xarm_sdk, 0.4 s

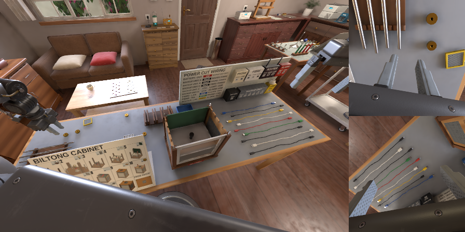R 520 -360 1233, 0 0 -100, 0 100 0, 110. L 345 736 895, -1 -1 -100, 97 23 -1, 32. Base. Head 12 50. Camera 126 16 1454, 63 13 -77, 21 -98 0
right.set_servo_cartesian([520.0, -360.5, 1232.6, 180.0, 0.0, 180.0])
right.set_gripper_position(850)
left.set_servo_cartesian([345.1, 735.8, 894.8, -179.3, 0.7, 103.4])
left.set_gripper_position(244)
base.move(0.0, 0.0, 0.0)
head.move(11.9, 50.1)

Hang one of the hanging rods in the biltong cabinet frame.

right.set_servo_cartesian([520.0, -360.7, 1232.6, 180.0, 0.0, 180.0])
left.set_servo_cartesian([287.6, 820.3, 877.9, -179.6, 0.1, 115.3])
